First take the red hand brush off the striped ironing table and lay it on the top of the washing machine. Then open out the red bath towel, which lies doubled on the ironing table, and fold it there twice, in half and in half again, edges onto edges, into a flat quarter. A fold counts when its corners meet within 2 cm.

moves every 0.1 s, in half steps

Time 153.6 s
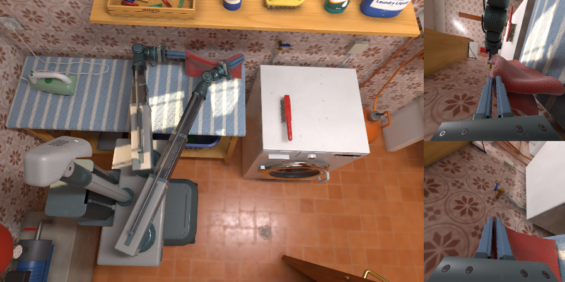C571 R551800473581506559518592466008e491796412 L473801475600506497493596474008e413796452

hold
hold
hold
hold
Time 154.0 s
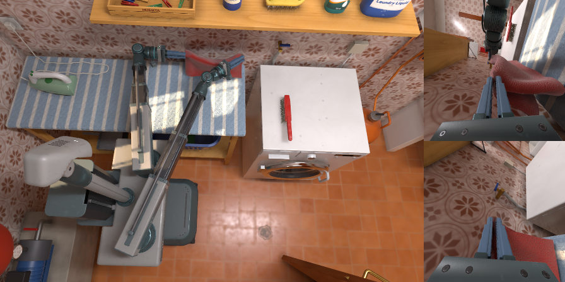C571 R551800473581506559518592466008e491796412 L473801475600506497493596474008e413796452

hold
hold
hold
hold
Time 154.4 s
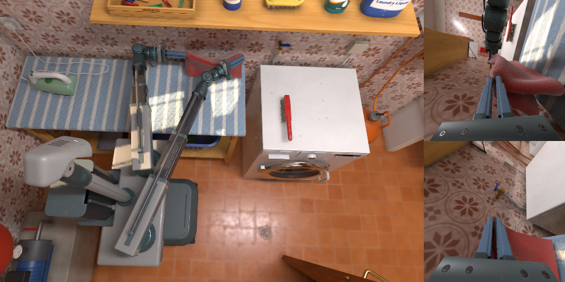C571 R551800473581506559518592466008e491796412 L473800475600506497493596474008e413796452

hold
hold
hold
hold
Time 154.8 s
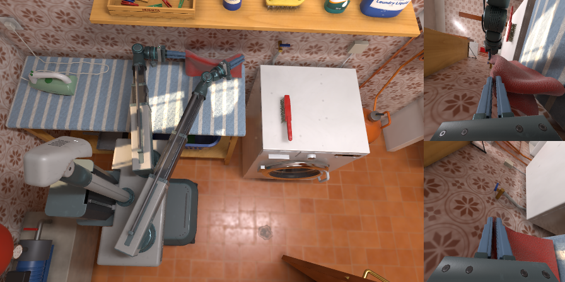C571 R551800473581506559518592466008e491796412 L473800475600506497493596474008e413796452

hold
hold
hold
hold
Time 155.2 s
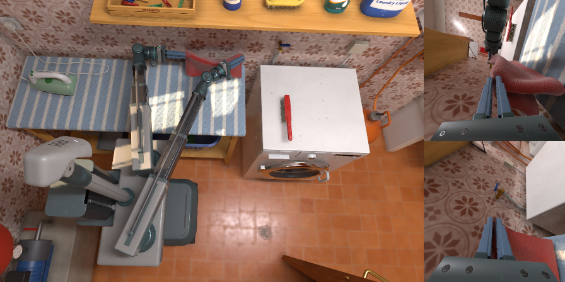C571 R551800473581506559518592466008e491796412 L473800475600506497493596474008e413796452

hold
hold
hold
hold
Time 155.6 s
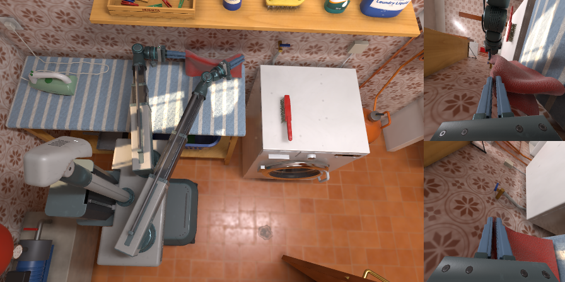C571 R551800473581506559518592466008e491796412 L473800475600506497493596474008e413796452

R500498496501500502500 L500496496
R501508482498502505500 L501506482502500504500
R500516462495506509500 L498516463502500510500
R498522439493510510500 L498524439501500513500
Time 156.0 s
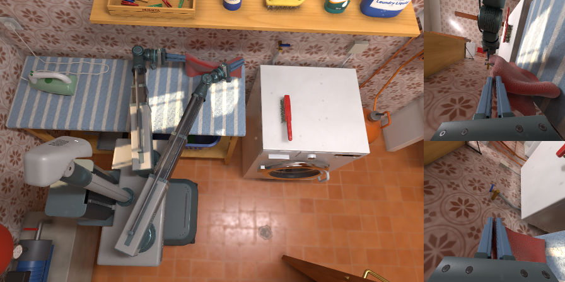C571 R551803468582511556513592463008e491796410 L473803470599511497489596474008e413796448

R497526422492514512500 L497526422500500513500
R499524412494518511500 L499524412501502513500
R499520412495518509500 L499520412501504511500
R499516421495516509500 L498514419502506508500
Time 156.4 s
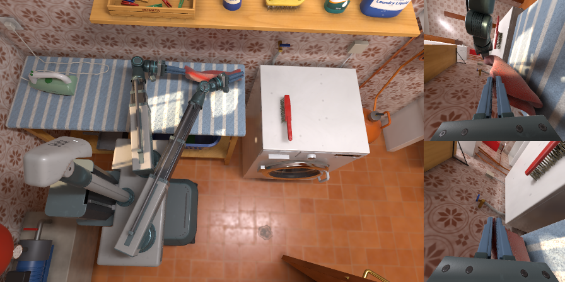C571 R550809450587519546502591458008e487796399 L472809452598519496480595475008e414796432

R499512432496514506500 L497510431501508506500
R500506447498512505500 L498508448500506504500
R498504461499510503500 L498504463500504504500
R499502478 L499500478
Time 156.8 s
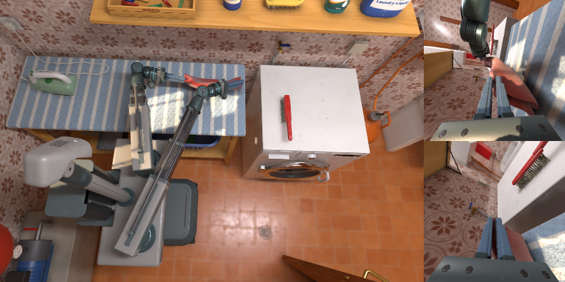C571 R550810441589522539496590457008e485796393 L472810443597522493477594476008e414796423

hold
hold
hold
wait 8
R499500494504504505500 L499498494512504501500
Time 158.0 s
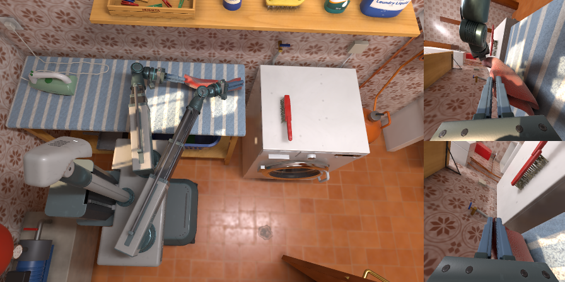C571 R550811440589523539496590457008e484796392 L472810442597522492476594476008e414796422

R499504489510506507500 L499502489524508500500
R500508480515508513500 L500508480537514503500
R501514473517510517500 L499514474544520504500
R498524463511512519500 L498524463537524509500
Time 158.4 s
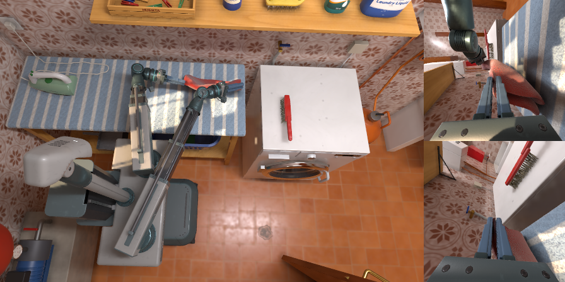C571 R550813436589526536486593466007e484796391 L472813439596526489474597501008e415796421

R498534457503512521500 L498536457523522516500
R499542454490506520500 L499544454496516524500
R500546458477498517500 L499546456472506531500
R500542462469492514500 L498542463461496534500
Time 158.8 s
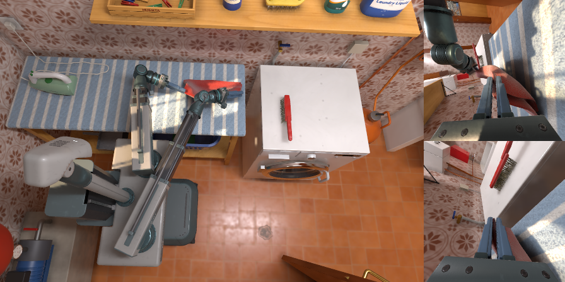C571 R549822428586540530472588461007e485796386 L472822430589540478460591505007e418796419

R500538467467488511500 L499536470456490534500
R499532474468484508500 L499532474454486534500
R500530476468482506500 L500530476456482534500
R500528476468480506500 L500528476458478533500
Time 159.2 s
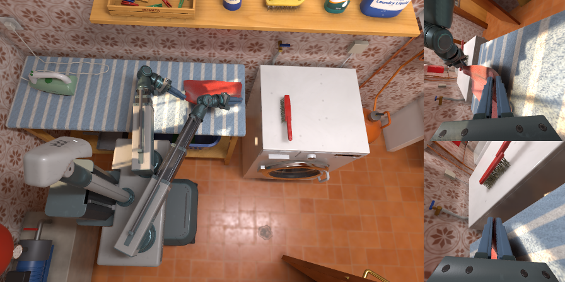C571 R549829422580553528473574439007e488796382 L471829424580553471440575472007e422796418

R500526476470478507500 L498526477458478533500
R498526477470478507500 L498526477461476534500
R498526477470476507500 L500526476461476536500
R500526476472474506500 L500524476463474535500
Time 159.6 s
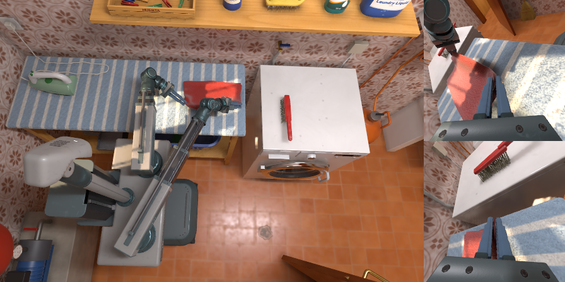C571 R549835418574561528480560422007e492796377 L471835420572561468433550446007e427796416

R500524476475472507500 L498524477466472536500
R500524476475472507500 L498524477466470536500
R500522476477472506500 L500520476468470535500
R499516478480476505500 L499516478470472531500
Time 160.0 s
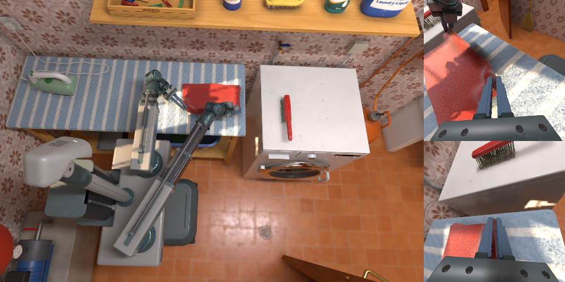C571 R549841413563571530496542409007e497796372 L471841415561571464439513422008e432796413

R501512482484480503500 L498512481475476527500
R500506487487484501500 L498508486481482520500
R499504489492488502500 L499504489487486515500
L499500494493492508500
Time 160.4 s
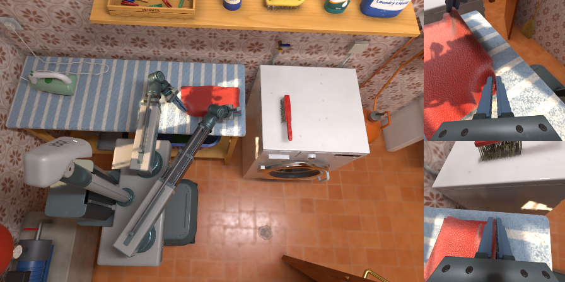C571 R549843410559575531506534406007e499796369 L471843413555574462450494414008e434796411

hold
hold
hold
R500486504506506495500 L499488503506508489500
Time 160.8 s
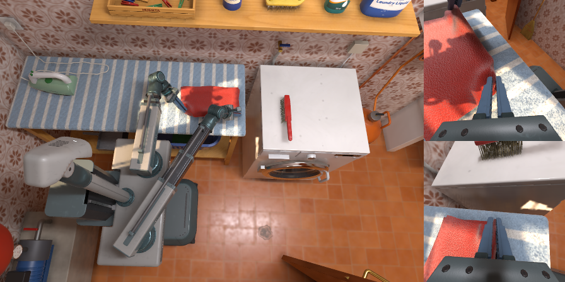C571 R549843410558575531507533406007e500796369 L471843412555575462453491412008e434796411

R501474513513514490500 L501474511511514475500
R500458524521522484500 L503458521519520460500
R502444532529526478500 L503446530527524448500
R503436536533526476500 L503438536536524444500
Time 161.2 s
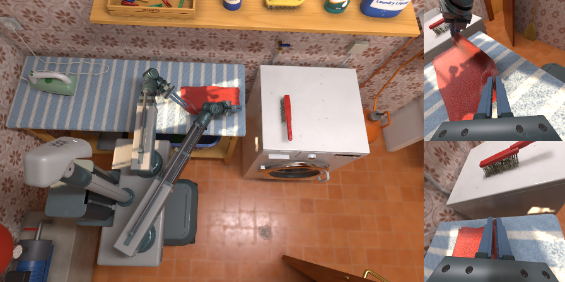C571 R549836414570563532498546411007e493796373 L472836417568563463442516420007e428796415

R502434539536524477500 L503436540540520444500
R502432543536520479500 L504436542544516447500
R502432547536518479500 L504434547546510448500
R504432551536516479500 L504432551550506450500
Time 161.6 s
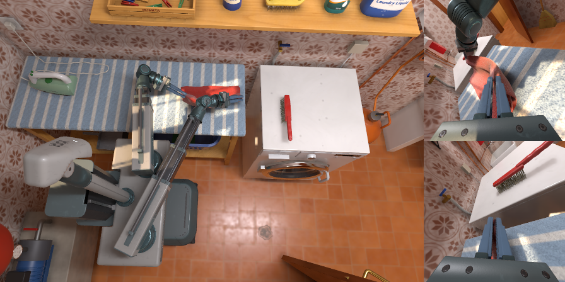C571 R550821425586540533495570428006e487796380 L473822427587540472451565442006e421796420

R505430553536512479500 L503430554552502451500
R505428557536508479500 L504428556553500453490
R504426562536504479500 L504424560554496455500
R506424565536500479500 L504422566555494457500
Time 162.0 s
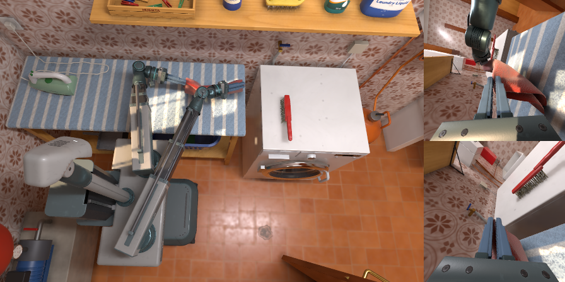C571 R551807438592517536504586449006e484796391 L474807440597517484479594474006e416796425

R505420568537498476500 L506418570555490457500
R504416571535494475500 L507416572551488459500
R503414573534492473500 L505412573549488458500
R505412573529490471500 L502410572542488458500
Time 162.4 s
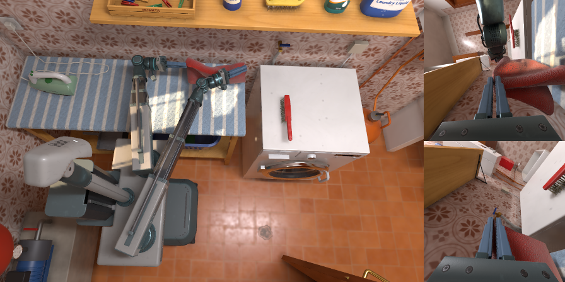C571 R552791454591491541522593472006e486796403 L475791456599491493510599510005e415796434

R503412569525488469500 L503410569534488460500
R504418560521490470500 L502418561527488463500
R504430551517492475500 L502430552522490468500
R502444539512492479500 L502446539517492475500
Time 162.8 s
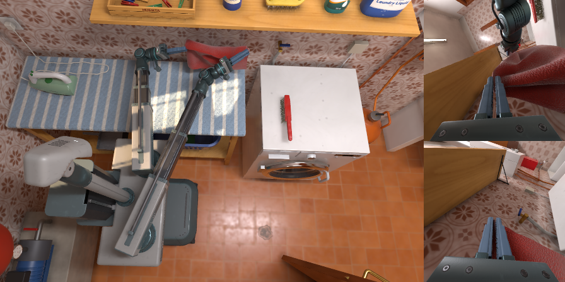C571 R553776467584468544542590486006e491796415 L476776469594467497532590529005e417796445

R501458526508494485500 L501460526509494482500
R501474511505498491500 L499476512505498491500
R499486503503500497500 L499488503503500497500
hold
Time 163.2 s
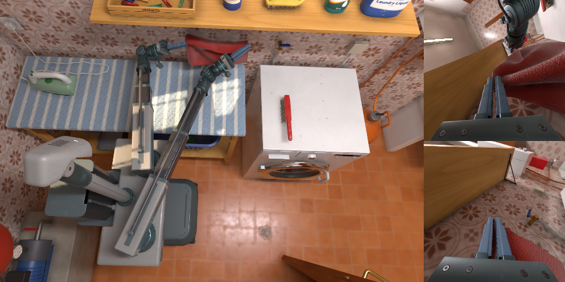C571 R553773470581462545547588490006e493796418 L476773472592462497537587533005e419796449

hold
hold
hold
hold
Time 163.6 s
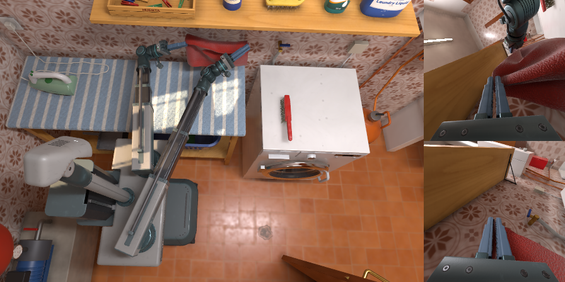C571 R553773470581462545547588490006e493796418 L476773472592462497537587532005e419796449

hold
R501502497e501506502 L499500498e500506500
R501514497e501520502 L499512498e500520500
R499530498e501534502 L499528498e500534500
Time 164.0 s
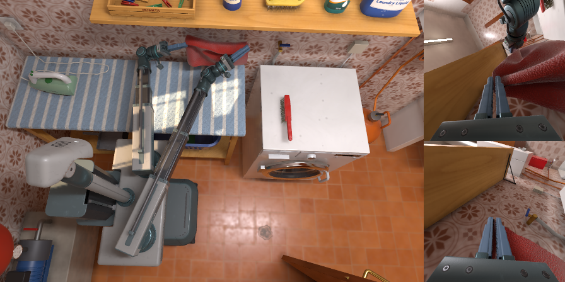C571 R553775470581462545546588490006e493798418 L476775472592462497537587532005e419798449

R499544498e498542501 L499542498e500542500
R499554498e497546499 L501554497e498546501
R498550496e498546501 L500552496501498497500e498546501
R498546496e498544501 L498546496e498544501
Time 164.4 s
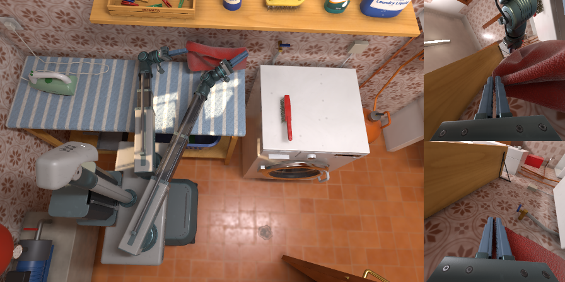C571 R553786469582464545545589489006e493807418 L476786472593464498535588533005e419807449

R501544497e501546502 L499544498e499546503
R502544499e502544504 L499544498e500544504
R499544498e501544502 L499544498e500544504
R499540498e501544502 L499540498e500544504
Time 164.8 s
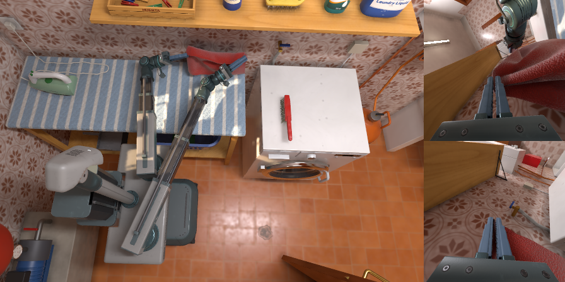C571 R553796469582464545545588489006e493817418 L476796472593463498535588533005e419817448

R499528498e502542504 L499530498e503542505
R501512497
hold
hold
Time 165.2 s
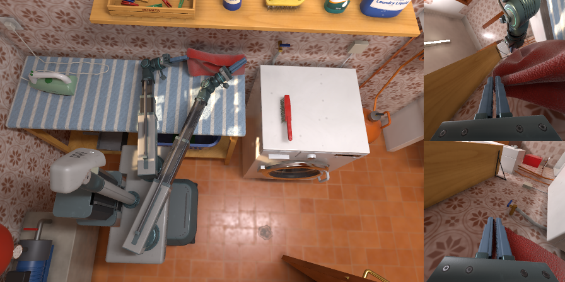C571 R553800469581462544547588490006e493823418 L476799472592462498537587533005e419823448

hold
R499496498 L499496498
hold
hold
hold
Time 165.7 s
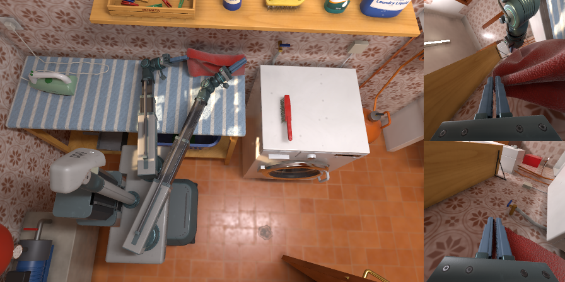C571 R553800469581462545546588490006e493823418 L476800472592462498537587533005e419823448

hold
hold
hold
hold
